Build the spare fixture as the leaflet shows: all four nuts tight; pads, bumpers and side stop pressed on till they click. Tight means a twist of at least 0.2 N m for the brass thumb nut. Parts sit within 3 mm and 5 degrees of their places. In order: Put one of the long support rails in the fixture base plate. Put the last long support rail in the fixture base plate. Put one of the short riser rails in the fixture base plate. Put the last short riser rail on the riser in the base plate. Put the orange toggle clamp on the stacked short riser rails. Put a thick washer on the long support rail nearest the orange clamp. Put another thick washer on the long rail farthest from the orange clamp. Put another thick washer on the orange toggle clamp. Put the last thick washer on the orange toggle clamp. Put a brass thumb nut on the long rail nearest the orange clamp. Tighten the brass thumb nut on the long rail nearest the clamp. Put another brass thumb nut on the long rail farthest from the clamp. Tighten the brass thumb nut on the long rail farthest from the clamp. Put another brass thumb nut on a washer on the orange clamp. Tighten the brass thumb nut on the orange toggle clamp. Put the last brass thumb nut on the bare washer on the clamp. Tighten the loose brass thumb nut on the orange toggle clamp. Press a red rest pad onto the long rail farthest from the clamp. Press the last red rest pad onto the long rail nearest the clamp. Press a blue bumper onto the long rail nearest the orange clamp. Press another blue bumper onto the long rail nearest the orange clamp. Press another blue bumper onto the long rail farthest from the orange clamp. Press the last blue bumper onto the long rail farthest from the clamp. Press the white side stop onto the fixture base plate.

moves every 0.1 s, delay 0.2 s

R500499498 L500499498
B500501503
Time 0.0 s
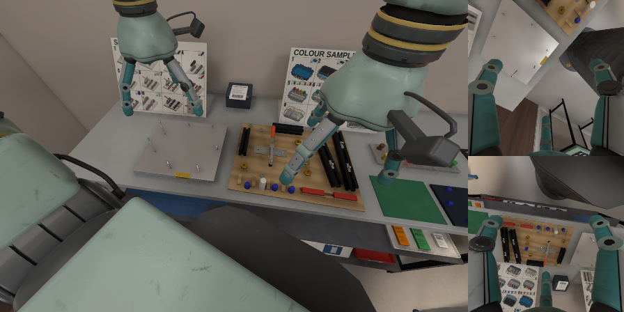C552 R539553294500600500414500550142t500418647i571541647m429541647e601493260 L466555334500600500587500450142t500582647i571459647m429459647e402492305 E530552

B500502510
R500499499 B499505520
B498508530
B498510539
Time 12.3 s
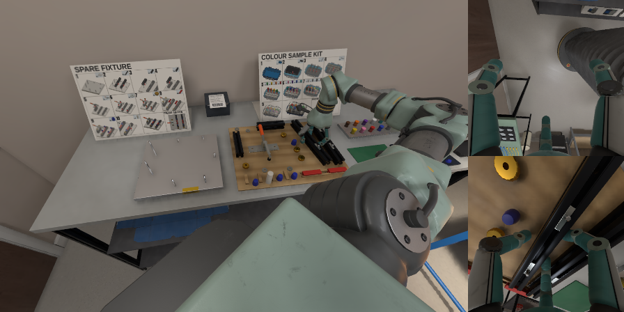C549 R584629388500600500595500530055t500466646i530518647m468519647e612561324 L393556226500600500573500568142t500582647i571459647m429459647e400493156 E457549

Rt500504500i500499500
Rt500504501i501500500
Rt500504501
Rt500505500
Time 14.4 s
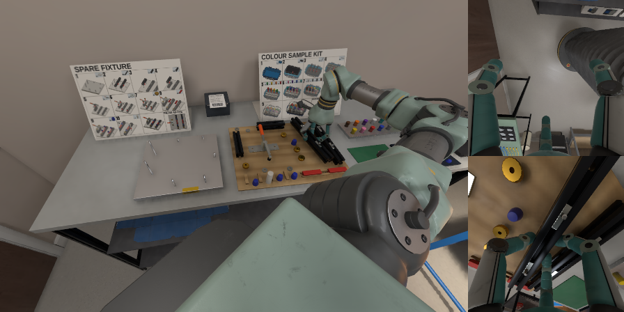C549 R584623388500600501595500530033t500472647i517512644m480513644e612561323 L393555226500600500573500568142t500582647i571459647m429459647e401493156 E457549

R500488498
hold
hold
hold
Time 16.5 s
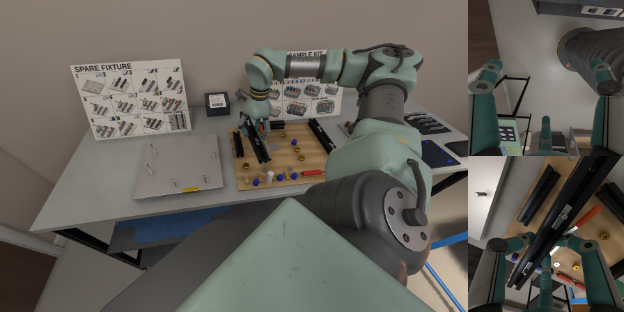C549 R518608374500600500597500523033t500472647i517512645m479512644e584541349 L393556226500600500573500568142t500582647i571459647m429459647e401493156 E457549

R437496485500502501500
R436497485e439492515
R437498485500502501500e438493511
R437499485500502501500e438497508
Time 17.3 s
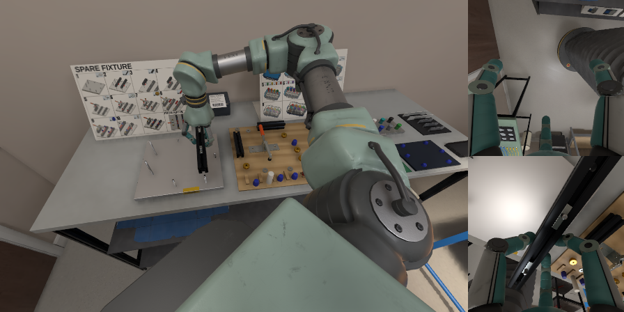C549 R469608363498600499598502517033t500472647i517512645m479512644e537535360 L393556226500600500573500568142t500582647i571459647m429459647e401493156 E457549

R464507491t500517494i490492494m509495496
R475509493500501501500
R484508496
R493506497
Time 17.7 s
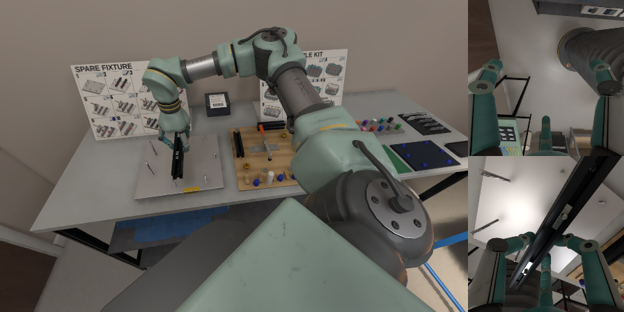C549 R452611359498600499599502515032t500473647i516513644m480513644e522538359 L393556226500600500573500568142t500582647i571459647m429459647e402493155 E457549

Ri494489496m503492498
R501499499501501501500
hold
Rt500516493i495488496m503492497
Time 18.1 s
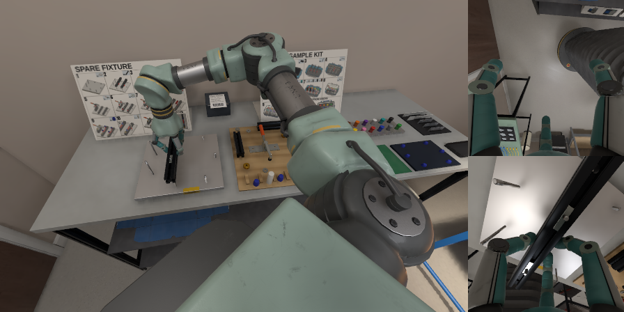C549 R449614358497600499599503515030t500473647i514514643m482514643e520539359 L393556226500600500573500568142t500582647i571459647m429459647e402493155 E457549

hold
hold
hold
R502498501i496487496
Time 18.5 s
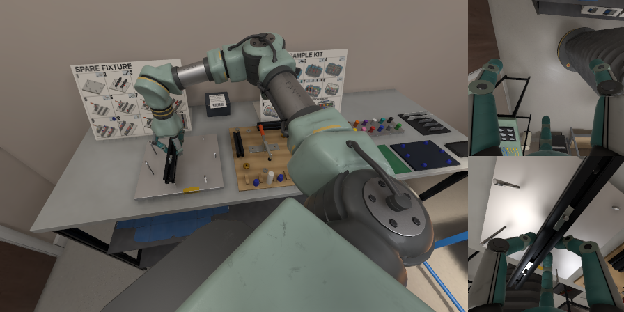C549 R449614358497600500599503514030t500473647i513514643m482514643e520539359 L393556226500600500573500568142t500582647i571459647m429459647e401493155 E457549

R503498501
Rm502491498
hold
hold
R500498500499499500500
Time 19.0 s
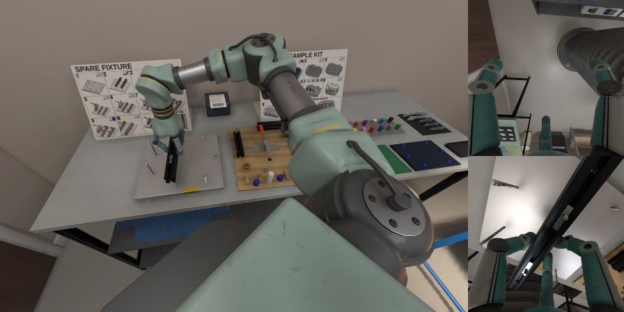C549 R450614359497600500599503514030t500473647i514513643m482513643e521539359 L393556226500600500573500568142t500582647i571459647m429459647e401493155 E457549

R500499500498498501500
R500501500498497501500i497487496m502492498
R501502500
R501504500
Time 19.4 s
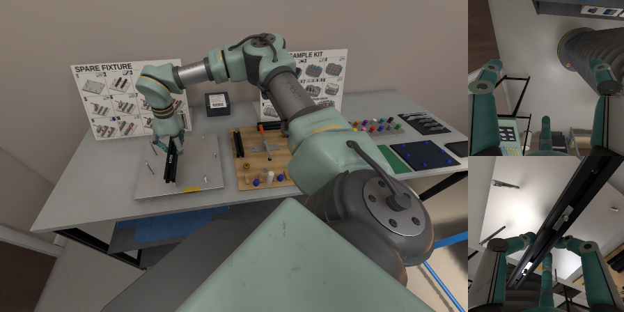C549 R449614359496600499599504516030t500473647i514513643m482513643e521540359 L393556226500600500573500568142t500582647i571459647m429459647e401493155 E457549

R501505499
R501505499
R501503499t500517493i498487496m501492498
hold
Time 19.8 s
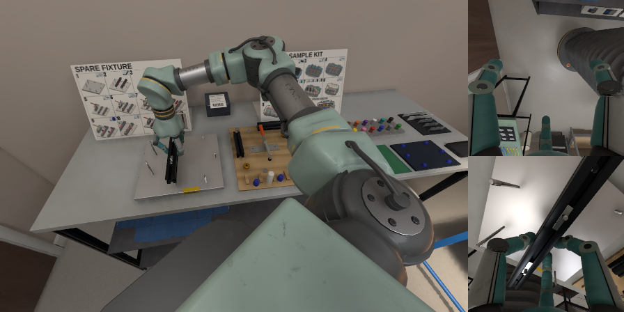C549 R449616359496600498598504517030t500473647i514513643m482513643e521541359 L393556226500600500573500568142t500582647i571459647m429459647e401493155 E457549

hold
hold
R501503499
R501508499500501500500m500491498
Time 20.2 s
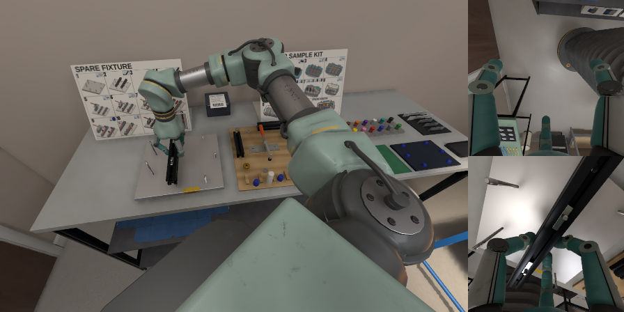C549 R449617359496600498598504517030t500473647i514513643m482513643e521542359 L393556226500600500573500568142t500582647i571459647m429459647e401493155 E457549

R501512499
R501513500
R501513500500500500500
R501513500t500518493i499486497m499492499
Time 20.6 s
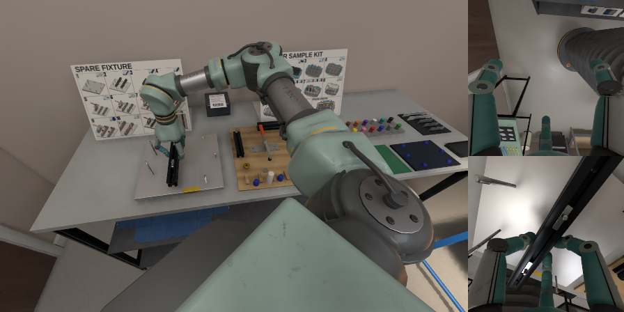C549 R449621359496600498599504516030t500473647i514513643m482513643e520543359 L393556226500600500573500568142t500582647i571459647m429459647e401493155 E457549

R501511499
R501509499
R501505499
hold
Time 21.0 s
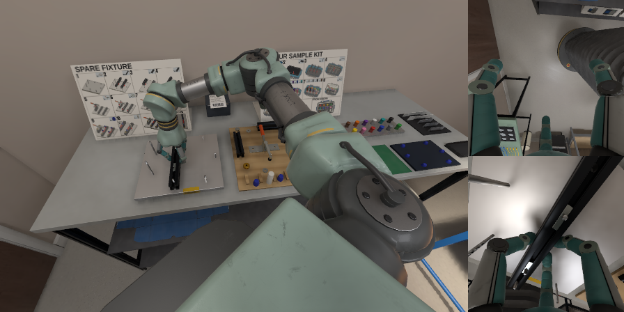C549 R449626359496600498599504516030t500473647i514513644m482513643e519547359 L393556226500600500573500568142t500582647i571459647m429459647e401493155 E457549

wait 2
Rt500514495i497493498m499494499
Rt500505499i500496500m500498500
Rt500499500i501500500m499500500
Rt500498500i502501500m498501500
Rt500497499i503501500m496501500
R501500500t500496499i504501500m495502500
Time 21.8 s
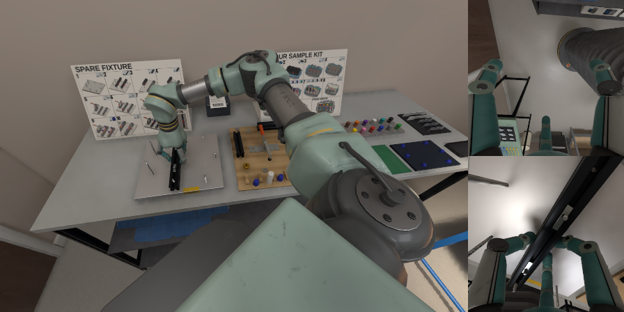C549 R449627359496600498599504516032t500471647i515514644m482514643e519548359 L393556226500600500573500568142t500582647i571459647m429459647e401493156 E457549

Rt500489500i517506502m487506502
Rt500491500i517505502m487505502
Rt500495500i513504502m491503502
Rm496501501
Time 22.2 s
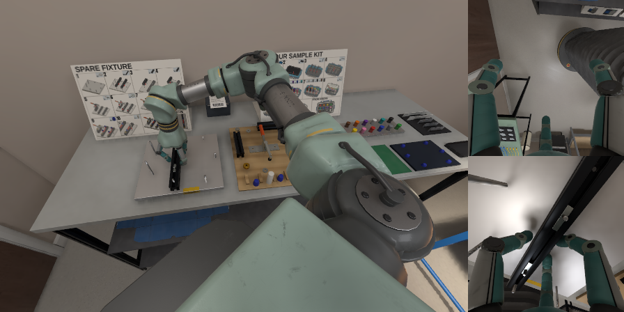C549 R449627359496600498599504516045t500465647i521516644m476517644e519548359 L393556226500600500573500568142t500582647i571459647m429459647e401493156 E457549

Rm498501501
R501496499i502500500
R501492499i501500500
R501487499
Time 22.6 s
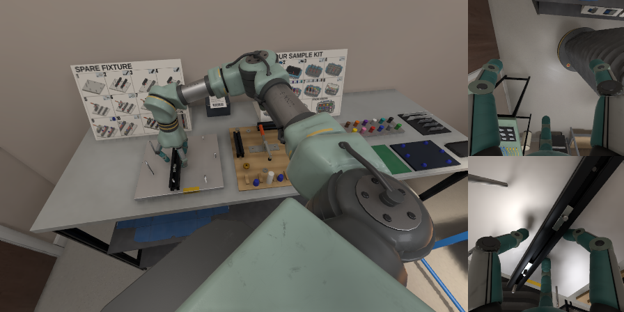C549 R449627359496600498599504516063t500460647i533520646m466520646e519548359 L393556226500600500573500568142t500582647i571459647m429459647e401493156 E457549

R501484500
R501484500
R501487500
R502492499
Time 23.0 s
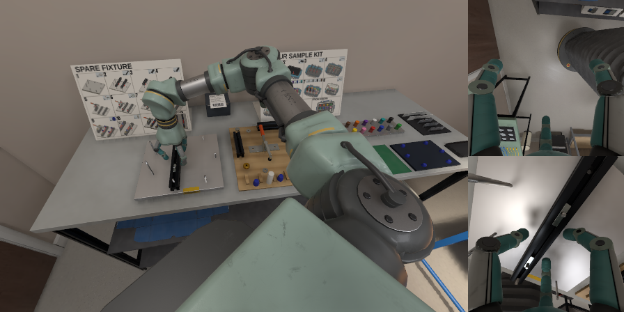C549 R449622359496600498599504516064t500460647i534520646m466520646e520545359 L393556226500600500573500568142t500582647i571459647m429459647e401493156 E457549

hold
hold
hold
R508493501
R517487503
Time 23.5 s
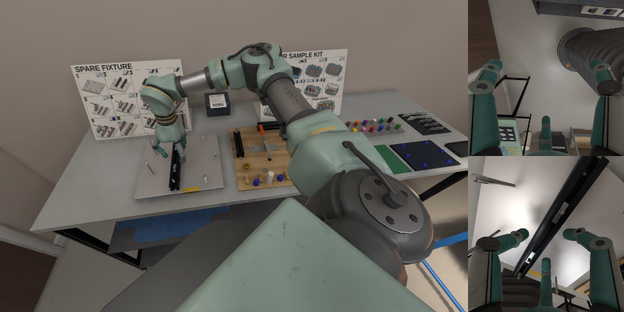C549 R449621359496600498599504516064t500460647i534520646m466520646e520544359 L393556226500600500573500568142t500582647i571459647m429459647e401493156 E457549

R532484506
R544485508500500499500
R555487510
R561489511t500496500i504502500m496502500
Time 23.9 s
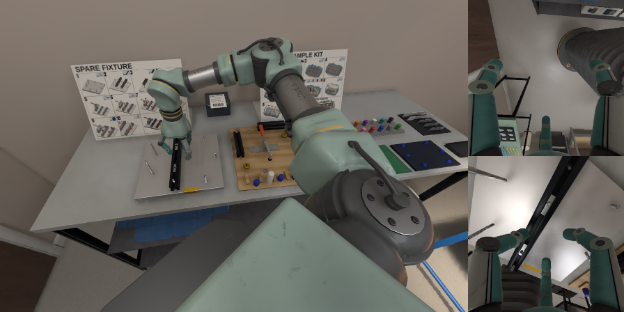C549 R456617361496600498599504516064t500460647i534520646m466520646e526542360 L393556226500600500573500568142t500582647i571459647m429459647e402493156 E457549

R565491512t500493500i507504500m493503500
R566493512i506503500m494503500
R566494512500501499500
R566494512
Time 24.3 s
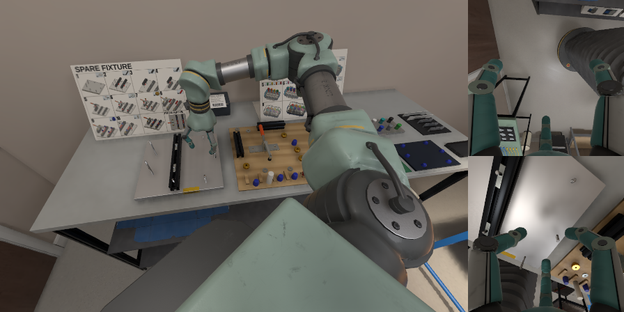C549 R481613366497600498599504516075t500454647i539523646m461523646e552539360 L393556226500600500573500568142t500582647i571459647m429459647e401493156 E457549

R565495512
R566495512500500499500
R566496513
R566496512
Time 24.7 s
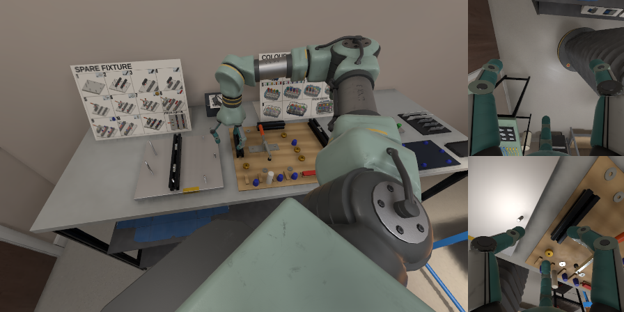C549 R505611370497600498599503516078t500453647i540523646m459523646e574541354 L393556226500600500573500568142t500582647i571459647m429459647e401493156 E457549

R565497512501500499500
R565498512
R565499512
R565499512
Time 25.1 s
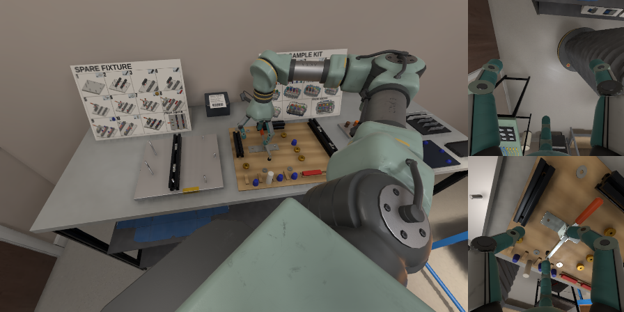C549 R526610375497600499599503516078t500453647i540523646m459523646e589545347 L393556226500600500573500568142t500582647i571459647m429459647e401493156 E457549

R565499512500500498500
R565499512e525521473
R565499512
R564500511
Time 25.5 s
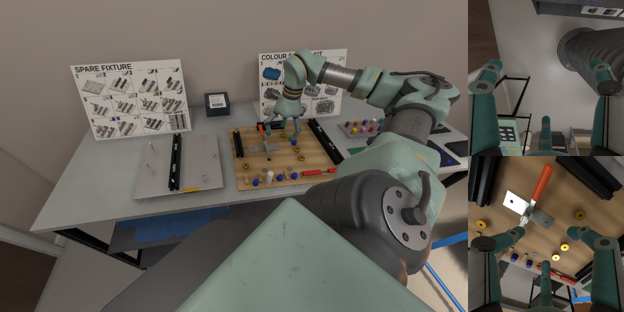C549 R553611380498600499599502516078t500453647i541523646m459523646e605554333 L393556226500600500573500568142t500582647i571459647m429459647e401493156 E457549

R565501512501500499500
R564503512
R561504512e509505487
R555506510e506507490
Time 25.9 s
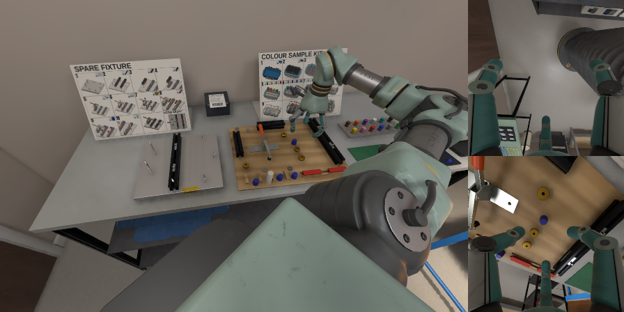C549 R577611385499600499599501516078t500453647i541523646m459523646e612558325 L393555226500600500573500568142t500582647i571459647m429459647e401493156 E457549

R547507508501501498500
R538508506
R527508504
R518508502
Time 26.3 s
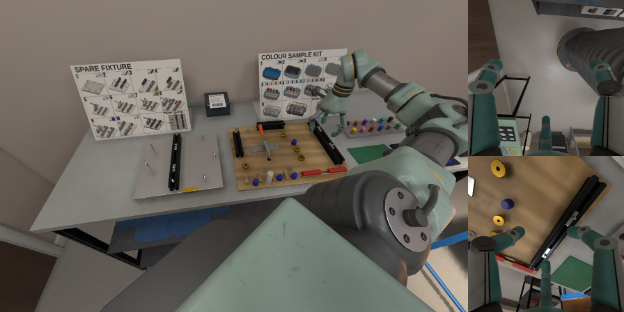C549 R593614389499600500599501515078t500453647i541523646m459523646e614560322 L393556226500600500573500568142t500582647i571459647m429459647e400493156 E457549

R509506501
hold
R500499499
hold
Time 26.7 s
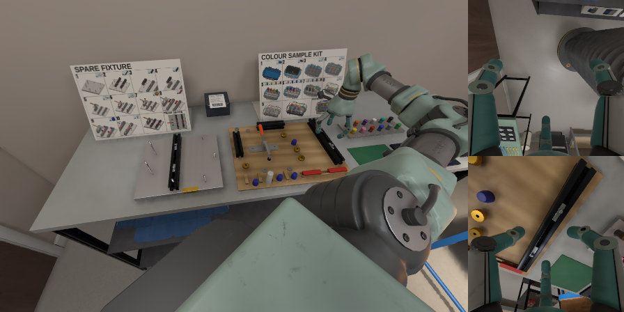C549 R600617390500600500599500515078t500453647i541523646m459523646e614560321 L393556226500600500573500568142t500582647i571459647m429459647e400493156 E457549

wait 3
R499498498
hold
R499498498
hold
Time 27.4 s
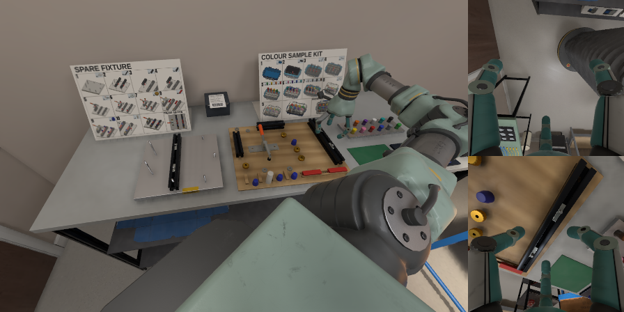C549 R599617390500600500599500515078t500453647i541523646m459523646e614560321 L393556226500600500573500568142t500582647i571459647m429459647e400493156 E457549

hold
R500505498
R500512497
R501519497
R501521497
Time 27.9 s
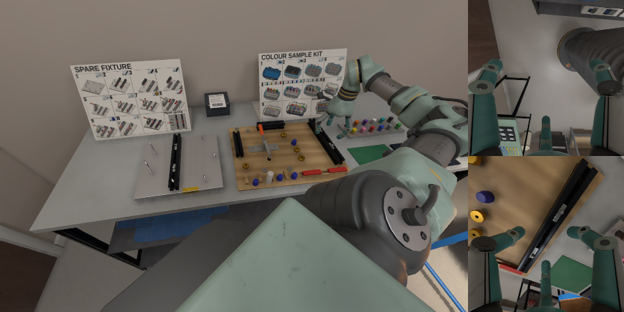C549 R599619390500600500599500515078t500453647i541523646m459523646e614561321 L393556226500600500573500568142t500582647i571459647m429459647e400493156 E457549

R501520498e499509499
R500516498
R500510499
R500505498
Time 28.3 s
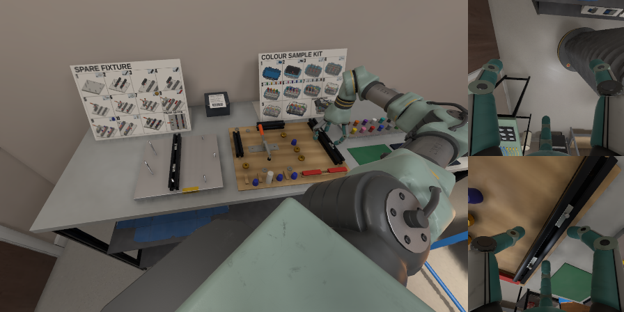C549 R600627389500600500599500515078t500453647i541523646m459523646e614563321 L393556226500600500573500568142t500582647i571459647m429459647e400493156 E457549

R500501499
hold
hold
Rt500504500i496498500m504498500
